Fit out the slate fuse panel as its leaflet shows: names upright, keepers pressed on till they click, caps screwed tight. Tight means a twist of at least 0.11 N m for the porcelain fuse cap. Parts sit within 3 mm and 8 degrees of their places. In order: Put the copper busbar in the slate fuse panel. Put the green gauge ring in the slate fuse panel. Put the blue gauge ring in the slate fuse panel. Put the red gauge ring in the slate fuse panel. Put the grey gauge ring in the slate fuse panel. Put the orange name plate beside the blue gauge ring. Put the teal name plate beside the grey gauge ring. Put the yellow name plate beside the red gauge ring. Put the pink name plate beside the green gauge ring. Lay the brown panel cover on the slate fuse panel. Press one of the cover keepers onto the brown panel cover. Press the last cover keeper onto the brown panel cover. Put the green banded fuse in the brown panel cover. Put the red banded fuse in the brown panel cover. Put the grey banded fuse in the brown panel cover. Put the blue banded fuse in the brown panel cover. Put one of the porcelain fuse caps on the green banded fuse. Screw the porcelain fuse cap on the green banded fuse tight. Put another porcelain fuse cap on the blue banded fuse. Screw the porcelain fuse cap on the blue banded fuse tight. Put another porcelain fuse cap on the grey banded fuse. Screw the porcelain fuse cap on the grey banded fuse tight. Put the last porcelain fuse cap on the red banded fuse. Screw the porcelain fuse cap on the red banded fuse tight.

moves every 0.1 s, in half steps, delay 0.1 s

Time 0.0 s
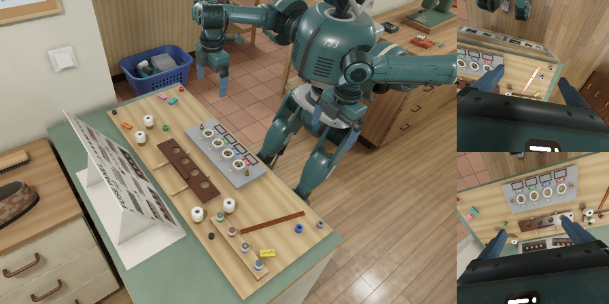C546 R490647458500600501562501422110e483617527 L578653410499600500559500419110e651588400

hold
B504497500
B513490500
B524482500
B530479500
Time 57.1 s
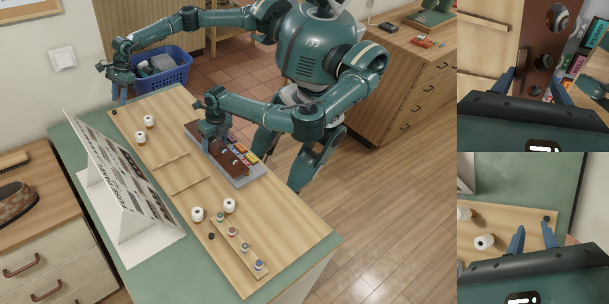C546 R395702499479593470418500558033e465642562 L498704449500600499580500560070e555634403

R470526509 L521502515
R489516502 L513506509
L507506505
L503504502
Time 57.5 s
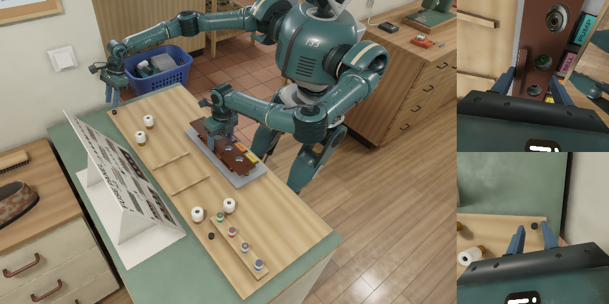C546 R390705501478593470420500560033e464644558 L502705451501600499580500560070e556634402

hold
hold
hold
L497512501
L497522501
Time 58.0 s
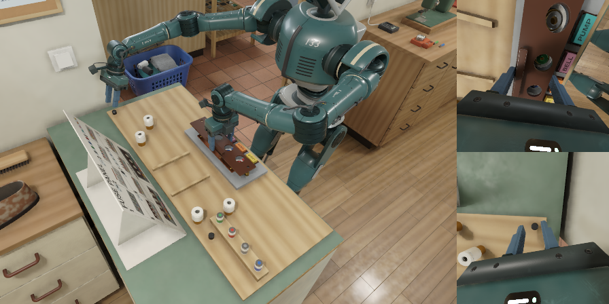C546 R391705500477593470420499560033e464644558 L502706451501600499580500560070e556635402

L500528500
L500522500
L500516500
L500508500
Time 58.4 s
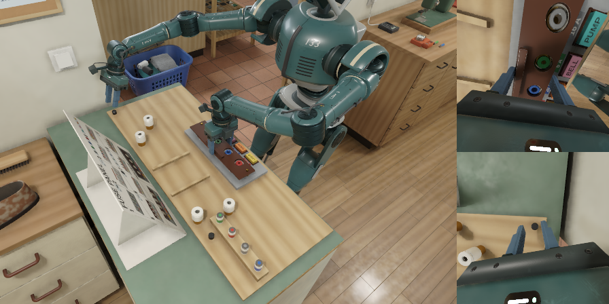C546 R391705500478593470420499560033e464644558 L501711451501600499580500560070e556637403

L501504498
hold
hold
L500502500502500501514
L500502500502500501510
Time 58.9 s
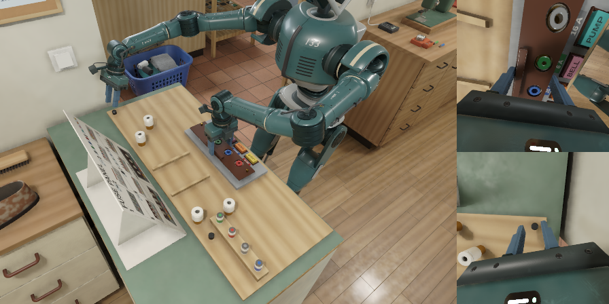C546 R391705500478593470420500560033e464644558 L502711451501600499580500560070e556637403

hold
L500500500500500500500
L500490500
L500472500
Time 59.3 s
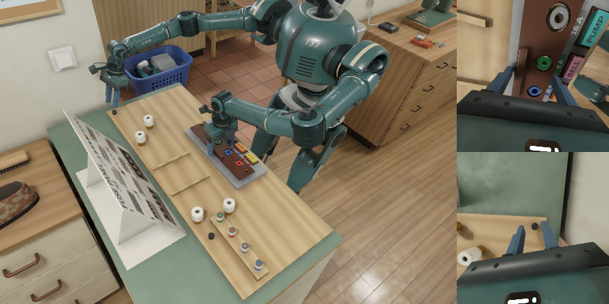C546 R391705500478593470420500560033e464644558 L502711451501600499580500560080e556637403

L500454493
L499446477500496500500
L496452449500484500500
L496466417502468501500
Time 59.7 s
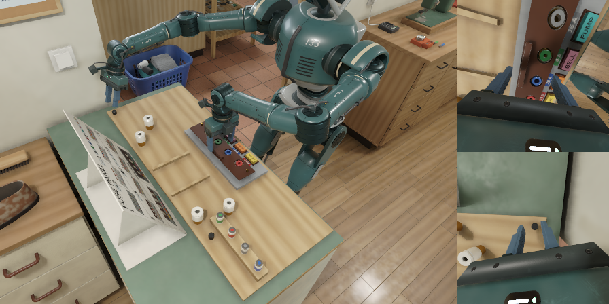C546 R391705500478593470420500560033e464644558 L501701446500600499577500563080e559632400

L494482395502454501460
L494494387502448501460
L494500385502444501460
L494502385501444503464
